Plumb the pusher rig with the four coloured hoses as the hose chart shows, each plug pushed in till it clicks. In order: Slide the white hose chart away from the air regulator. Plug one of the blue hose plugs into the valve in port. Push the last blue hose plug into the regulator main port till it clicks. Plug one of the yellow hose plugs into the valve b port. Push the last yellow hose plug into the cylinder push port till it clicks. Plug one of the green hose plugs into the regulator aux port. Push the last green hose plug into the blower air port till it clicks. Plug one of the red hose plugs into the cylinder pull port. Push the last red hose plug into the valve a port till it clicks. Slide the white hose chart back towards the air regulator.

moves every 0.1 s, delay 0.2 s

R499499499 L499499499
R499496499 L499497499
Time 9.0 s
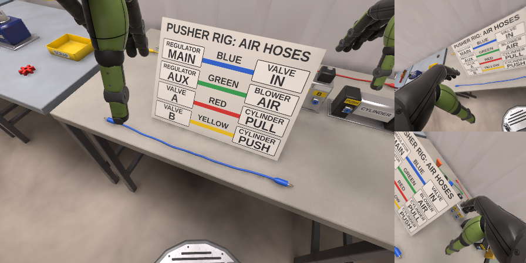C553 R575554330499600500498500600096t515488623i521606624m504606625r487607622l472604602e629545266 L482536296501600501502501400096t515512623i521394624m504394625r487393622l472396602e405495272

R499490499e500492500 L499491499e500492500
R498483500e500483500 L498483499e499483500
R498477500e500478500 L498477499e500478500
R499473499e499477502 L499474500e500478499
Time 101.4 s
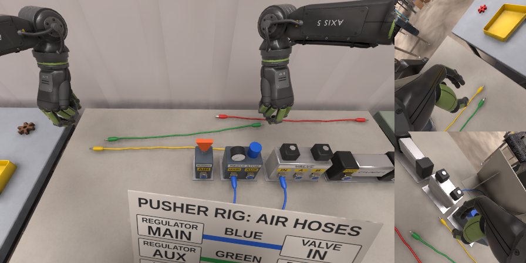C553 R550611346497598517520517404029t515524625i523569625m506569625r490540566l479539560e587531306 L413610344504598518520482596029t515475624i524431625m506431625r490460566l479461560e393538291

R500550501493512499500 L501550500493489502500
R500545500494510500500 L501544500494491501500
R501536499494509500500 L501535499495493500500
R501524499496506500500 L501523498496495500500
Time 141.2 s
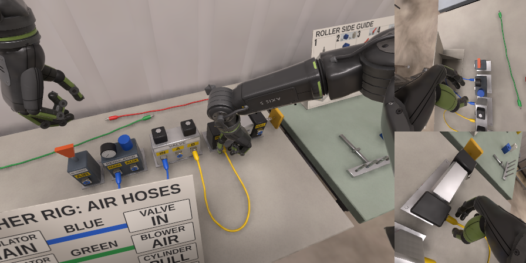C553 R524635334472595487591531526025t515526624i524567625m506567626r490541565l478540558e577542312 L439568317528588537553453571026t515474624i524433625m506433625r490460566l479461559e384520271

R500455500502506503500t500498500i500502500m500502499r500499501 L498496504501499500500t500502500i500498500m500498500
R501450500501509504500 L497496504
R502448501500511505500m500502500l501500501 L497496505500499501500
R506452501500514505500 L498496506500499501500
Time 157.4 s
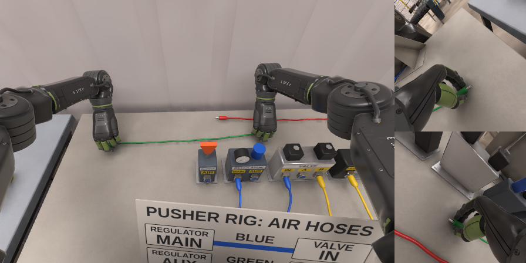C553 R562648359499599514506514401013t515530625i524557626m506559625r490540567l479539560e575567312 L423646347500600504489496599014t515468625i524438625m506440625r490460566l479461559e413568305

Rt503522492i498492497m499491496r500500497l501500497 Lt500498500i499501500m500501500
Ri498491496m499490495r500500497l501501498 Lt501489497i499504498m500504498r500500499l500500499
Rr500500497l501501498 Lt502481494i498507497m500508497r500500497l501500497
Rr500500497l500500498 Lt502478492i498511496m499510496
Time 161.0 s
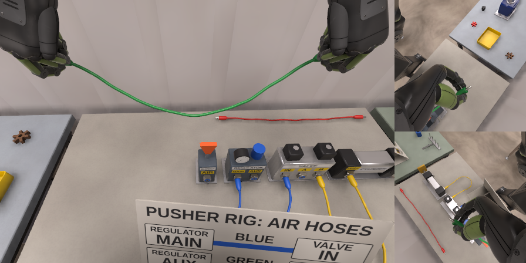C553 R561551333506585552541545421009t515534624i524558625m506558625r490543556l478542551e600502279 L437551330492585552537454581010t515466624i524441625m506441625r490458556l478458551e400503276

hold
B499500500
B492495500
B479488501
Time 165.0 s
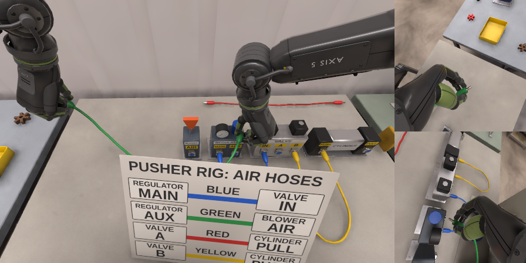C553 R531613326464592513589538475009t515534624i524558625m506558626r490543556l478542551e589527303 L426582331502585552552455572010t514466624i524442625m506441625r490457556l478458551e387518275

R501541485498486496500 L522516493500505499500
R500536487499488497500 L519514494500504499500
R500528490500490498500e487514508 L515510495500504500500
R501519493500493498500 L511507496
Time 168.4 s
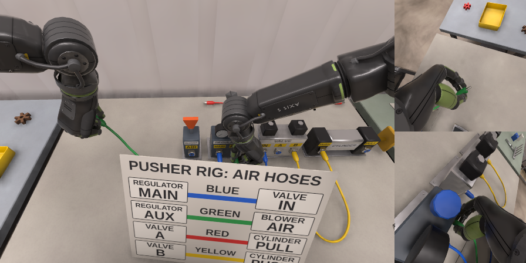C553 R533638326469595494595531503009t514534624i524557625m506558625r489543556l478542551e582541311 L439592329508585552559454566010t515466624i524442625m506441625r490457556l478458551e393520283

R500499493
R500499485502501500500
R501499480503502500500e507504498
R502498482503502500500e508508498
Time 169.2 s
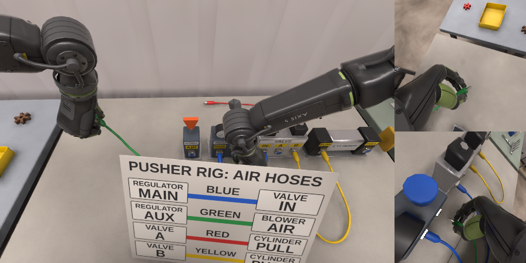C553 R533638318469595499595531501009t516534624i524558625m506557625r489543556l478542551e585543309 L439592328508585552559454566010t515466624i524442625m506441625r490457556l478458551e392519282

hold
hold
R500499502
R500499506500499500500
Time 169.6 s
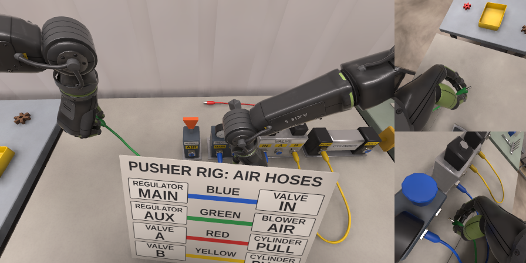C553 R533638317469595499595531501009t516534624i524558625m506557625r489543556l478542551e585543309 L439592328508585552559454566010t515466624i524442625m506441625r490457556l478458551e393519282

R500499509499498500500
R500499511498497500500
R500499510
R500499506499498500500
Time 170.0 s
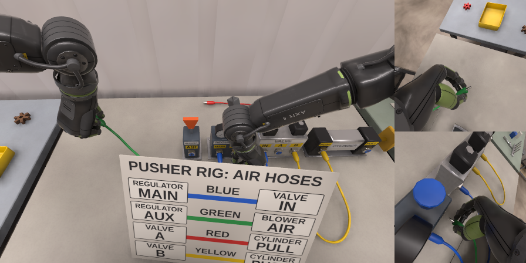C553 R533638322470595497595531503009t516534624i524558625m506557625r490543556l478542551e585543309 L439592328508585552559454566010t515466624i524442625m506441625r490457556l478458551e393519282

R500499503
hold
hold
hold
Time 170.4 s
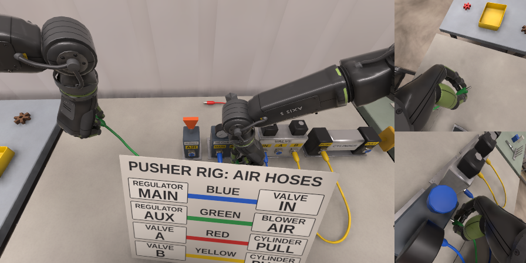C553 R533638324470595495595530505009t516534624i524558625m506557625r489543556l478542551e584543309 L439592328508585552559454566010t515466624i524442625m506441625r490457556l478458551e393519282

R501499500
R500499502
R500499503
R500499503
R501499503
R501499503
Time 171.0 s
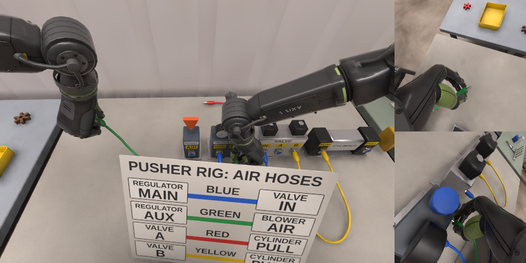C553 R533638325470595495595530505009t516534624i524558625m506557625r489543556l478542551e584543310 L439592328508585552559454566010t515466624i524442625m506441625r490457556l478458551e393519282

R500500503
Rt504529488i497488496m499484492
hold
hold
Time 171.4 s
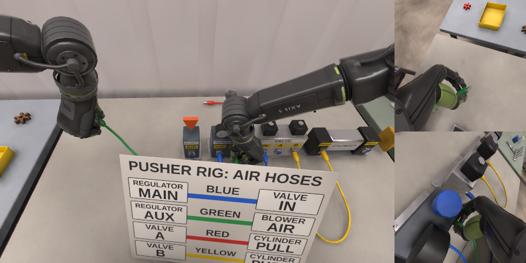C553 R533638326470595495595530505009t515534624i524558625m507558625r489543556l478542551e584543310 L439592328508585552559454566010t515466624i524442625m506441625r490457556l478458551e393519283

R500499502 Li496515494
R499498504
R499498506
R499498506
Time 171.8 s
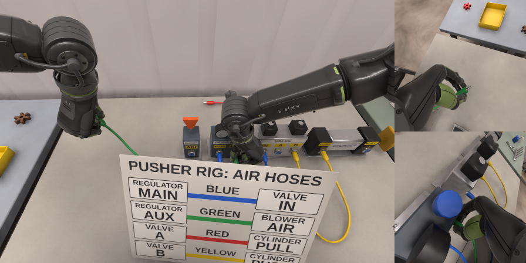C553 R533638326470595495595530505008t516534624i524557625m510557625r489543556l478542551e584543310 L439592328508585552559454566010t515466624i523441625m506441625r490457556l478458551e393519283

R499499505t505529487m495485491
R499499504
Lt503474490
hold
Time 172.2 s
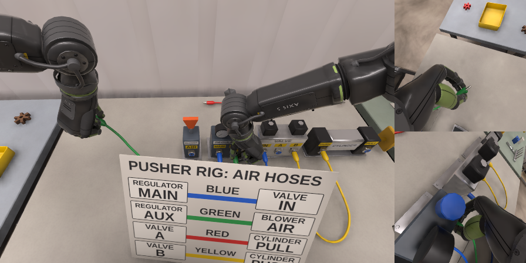C553 R532637328470595495595530505008t515534624i523558625m505557625r489543556l478542551e583544310 L439592328508585552559454566010t515466624i522441625m506442625r490457556l478458551e393519283

R500499502m503487494
hold
Rt504522491i498491496m502490495
R500499501t501507498i499497499m499496498
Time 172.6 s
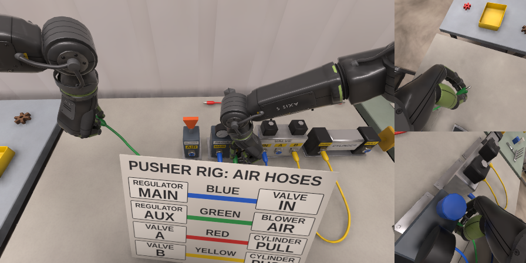C553 R532637328470595495595530505008t515534624i523558626m504556624r489543556l478542551e583544310 L439592328508585552560454566010t515466624i522441625m506442625r490457556l478458551e393519283

R500499500t499498500i500501500m497500500
Rt499497500i500503500m497503500
R500499498t500495500i500505500m498505500
R500500493i500506500m500508501r500498504l501499504
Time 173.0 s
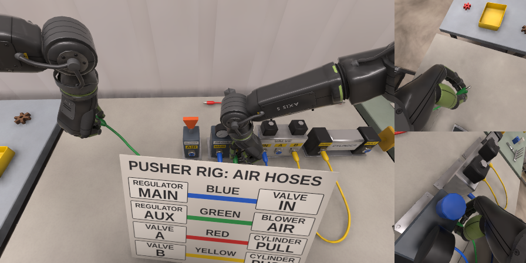C553 R532637328470595495595530505011t515532624i523559626m503557624r489543556l478542551e583543310 L439592328508585552559454566010t515466624i522441625m506442625r490457556l478458551e393519283

R501501489m502508501l500499503
R502502487t500499500i501502500m502503501r500498507l501498506 Lt502474489m500512494
R502501488t500501500m503500500l500500503
R501500492i500499500m503499500r500500504l500500503
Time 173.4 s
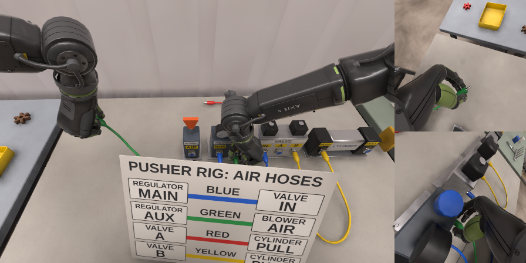C553 R533638324470595495595530505023t515528624i523565626m503566625r490541560l478540554e584544310 L439592328508585552559454566010t515466624i522441625m506442625r490457556l478458551e393519282

Rl500500502
Rr500500502
Rt500505500i500494500m500496500r500499502l501499502
Rl501499502
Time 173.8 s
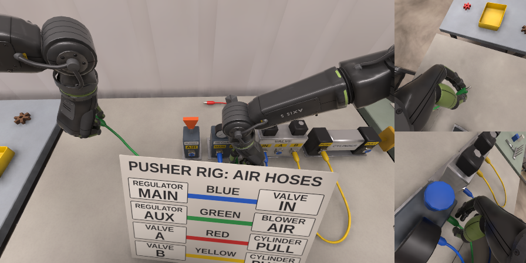C553 R533638322470595495595530505021t515529624i523565626m506565625r490541564l478540558e584544309 L439592328508585552559454566010t514466624i522441625m506441625r490457556l478458551e393519282

Rt500505500i500494499m500495500
Rt500499500i500493500m500495500
Rt500499500i500499500m500495500
Rm500495500
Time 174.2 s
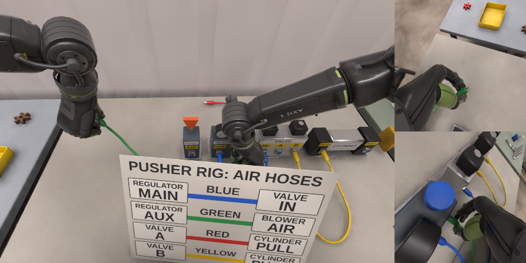C553 R533638322470595495595530505012t515532625i524559626m506559625r490540566l479539560e584544309 L439592328508585552559454566010t514466624i522441625m506441625r490457556l478458551e393519282

Rm500495500
Rm500495500
Rt501506499i500496499m500499499
Rt501515496i499491497m500496497r500500498l500501498
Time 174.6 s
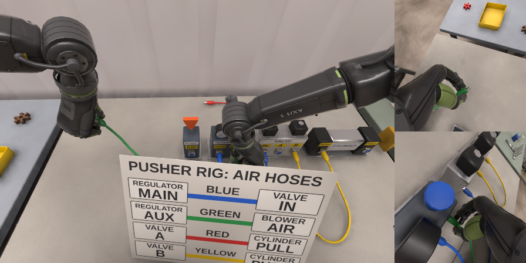C553 R533638322470595495595530505010t515531625i524559626m506553625r490540566l479539560e584544309 L439592328508585552559454566010t514466624i522441625m506441625r490457556l478458551e393519282

R500499500t501516495m500496497r500500497l501500497
R500499503l501500497
R500498506t502514496m499495498r500500497l501501497
R500498509t503517495i498490497m499494497r500500497l501501497 Li499514494
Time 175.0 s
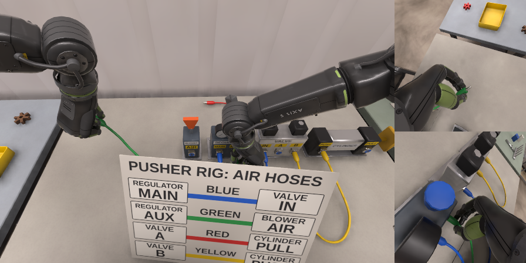C553 R533638323470595495595530505006t514534624i524558626m507553625r490540563l479539557e584544310 L439592328508585552559454566010t514466624i522441625m506441625r490457556l478458551e393519283

R499497511t504519493i497489496m499492496
R499497512t505523491i497487495m499490495r500501497l500500498
R499497514t506525490i497485494m499489494l500500498
R499497514t506528489i497484494m500488494r500501497l500500498
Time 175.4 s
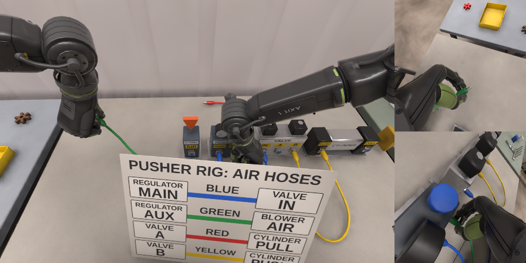C553 R532638325470595494595530505006t511534624i523558626m505553625r490540560l479540554e584544311 L439592329508585552559454566009t514466624i524442625m507441625r490457556l478458551e393519284

R499496514t507528488l500501498
R499497511m500487493r500501498
Rt507529488i498483493
hold
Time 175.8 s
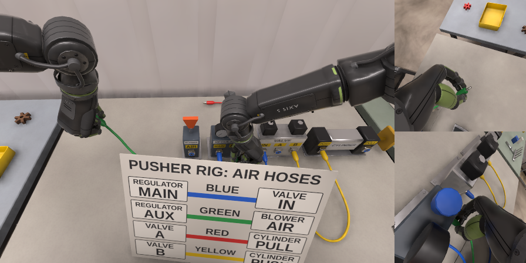C553 R532638326470595493595530504005t511534624i522557626m508553625r490541557l478541552e583544311 L438592329508585552560454566009t514466624i524442625m507441625r490457556l478458551e392519284

Rr500501499l500501499
hold
R498498510t506521492i498490496m498492496r500500501l500500501
R499498508t505506498i500501499m498505500r500499504l501499503
R499498506t504494500i500509499m499513500r500500506l501498507
R500498502t504493500i500510499m499514500r500499505l500498504
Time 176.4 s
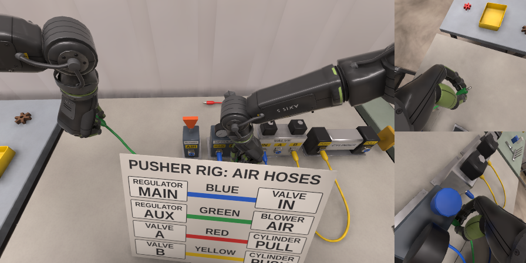C553 R532638326470595494595530504007t511534624i523558626m507554625r490542558l478541552e583544311 L438592329508585552560454566009t514466624i524442625m507441625r490457556l478458551e392519284

R501500496t505492500i500509499m499512500l500499502
R502500491t502496500i500504500m499505500r500500502l500500502
R502499492t500499501i500500501m500500501r500500502e499497500
R501497495 Lt504473489i497512495
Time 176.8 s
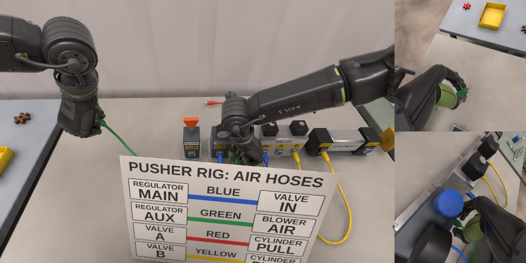C553 R533638324470595495595530505027t516526624i524568625m506569625r490541563l478540557e584544309 L439592328508585552559455566009t514466624i524442625m507441625r490457556l478458551e393519282

R500493497t499501500r500500502l500500502 L502500498500501500500
R500487498500501500500r500500502 L503504498499503499500
R500477499501501500500r500499501 L506507496498506498500
R500467500502502501500r500499501 L509510494498509497500
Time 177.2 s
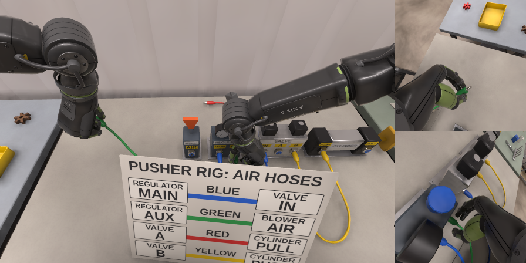C553 R533635324470595496595530504025t515527624i524567626m506567626r490541565l478540559e585541309 L439593328509586551561455565010t514466624i523442625m507441625r490457556l478458551e393520283

R503458500501503501500 L514514492497512497500
R507454501501505501500 L519517491496514497500e507504510
R515454503501507501500 L527519492496515497500
R523457504501509502500 L534520493495515498500
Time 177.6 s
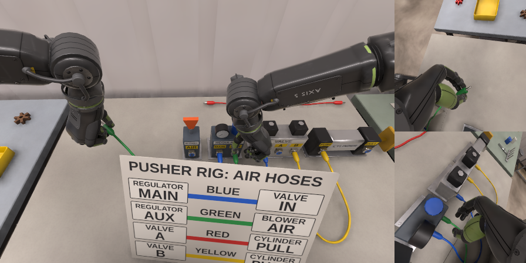C553 R535615325468595500595532499025t515527624i524567626m506567626r490540566l478540560e590532305 L447601325523587543570455555010t515466624i523442625m507441625r490457556l478458551e394522285

R532460506501511503500 L541521494494515499500
R538462507500513504500e533488470 L546522495494516499500
R540464506500514504500l501499500e531491469 L548523496494516499500
R540464506501514504500e530495469 L548523495494516500500
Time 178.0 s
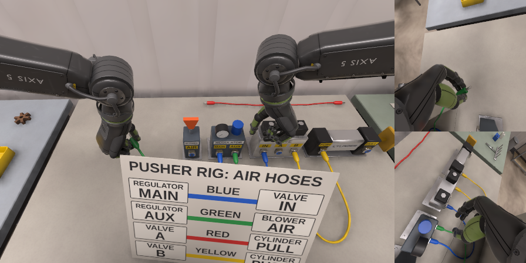C553 R546600328465593506592536485025t515527624i524567626m506567626r490540566l478540560e603525293 L463610322532590530580457542010t515466624i523442625m507441625r490457556l478458551e405526297

R539464506501513504500 L546523494494516501500
R538464506501514503500 L543525495494516501500
R538464506502514503500 L538528495495517502500
R536466506502513503500 L531529494497516503500e535528513
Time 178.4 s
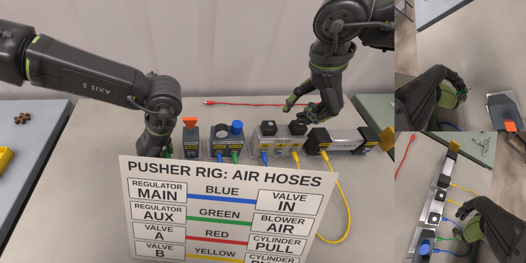C553 R564584331461591515584542466025t515527624i524567626m506567626r490540566l479539560e615524280 L483621320536593513589462526010t515466624i523442625m507441625r490457556l478458551e425533308

R531470505501511503500 L523527494499514503500e528528509
R524475504501509502500 L515523495500512503500e524522506
R516482503501507501500 L508516496500509503500
R509489502501505500500 L504510497500505501500
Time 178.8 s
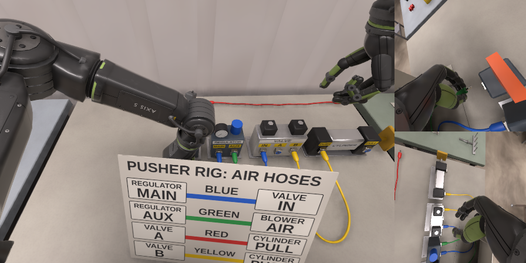C553 R579571334460588525574547453025t515527624i524567626m506567626r490540566l479539560e620525272 L495635317531595502595469505010t515466624i523442625m507441625r490457556l478458551e438545312

R504495500 L501505498500502500500
L500500499
hold
hold
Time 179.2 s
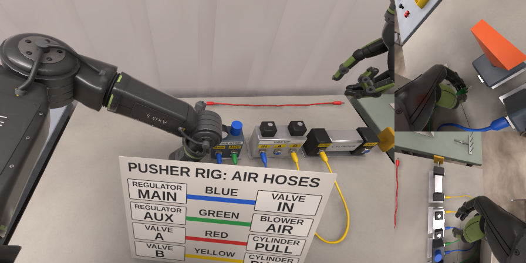C553 R581569335461588526573547450025t515527624i524567626m506567626r490540566l479539560e620524271 L496637317531595500595469502010t515466624i523442625m507441625r490457556l478458551e441547313

hold
hold
R498498499 L498499500
hold
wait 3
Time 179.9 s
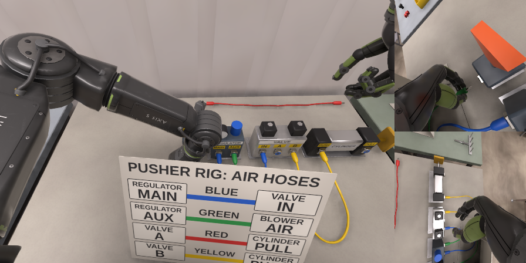C553 R581569335461588526573547451025t515527624i524567626m506567626r490540566l479539560e620524271 L496637317531595501595469502010t515466624i523442625m507441625r490457556l478458551e441547313

hold
L499499502
L498499505499500500500
L498499508498500500500
L498499510498499500500
L498500510498499500500
